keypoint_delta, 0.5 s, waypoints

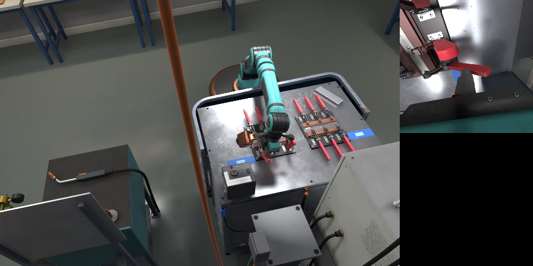R 219 1236 856, -15 99 -2, 19 1 -98, 0. Base. Camera 1340, -7 77 63, 100 9 0

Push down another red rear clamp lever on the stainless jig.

R506539480500501499500501499 B500500500
